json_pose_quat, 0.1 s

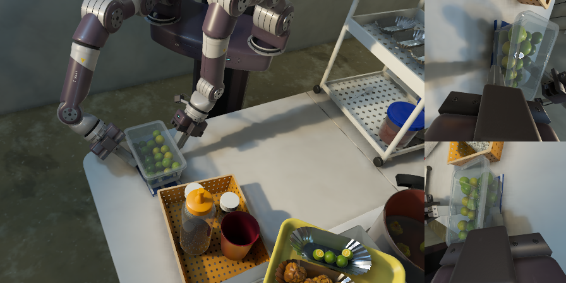R 554 -63 47, -5 75 -66, 79 -37 -49, 0. L 460 28 44, 52 -27 -81, 53 -64 56, 0. Camera 1142 304 907, -65 -15 -74, -33 94 9
{"right": {"position": [0.554, -0.063, 0.047], "rotation": [0.381, -0.813, -0.411, -0.159], "gripper": 0.000}, "left": {"position": [0.460, 0.028, 0.044], "rotation": [0.235, 0.883, 0.352, 0.203], "gripper": 0.000}}

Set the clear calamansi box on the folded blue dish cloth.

{"right": {"position": [0.548, -0.058, 0.039], "rotation": [0.389, -0.810, -0.410, -0.156]}, "left": {"position": [0.466, 0.024, 0.040], "rotation": [0.246, 0.881, 0.348, 0.207]}}
